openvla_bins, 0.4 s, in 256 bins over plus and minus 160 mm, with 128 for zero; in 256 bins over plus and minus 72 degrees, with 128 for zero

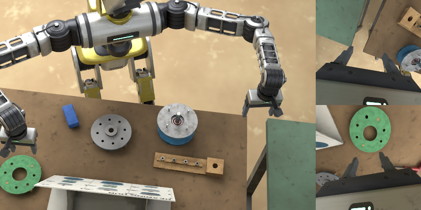R -457 152 1720, -5 53 85, -100 -9 0, 62. L 352 27 1777, -6 53 84, -99 5 -10, 85. Base. Camera 2466, 6 -53 -84

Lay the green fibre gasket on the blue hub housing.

85 164 134 128 128 128 152 128 128 128 128 128 128 198 128 128 128
